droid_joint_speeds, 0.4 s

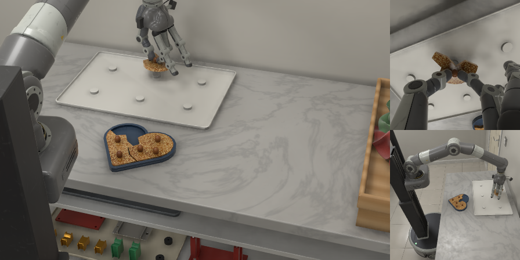R joints 15 63 4 57 -24 71 93, 767 -160 939, 0 0 -100, -54 -84 0, 10, tips 0 -18 176, 30 106 170, 0 15 178, -30 104 173. Torso joints 851. Base. Camera -932 -507 1920, 80 11 -59, 12 -99 -2

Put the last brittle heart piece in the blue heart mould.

[0.00, -0.01, 0.00, 0.00, 0.00, 0.02, -0.01, 1.00, 0.000, 0.000, 0.000, 0.000, -0.015, 0.007, 0.000, 0.000, 0.000, 0.000, -0.003, 0.002, 0.000, 0.000, 0.000, 0.000]
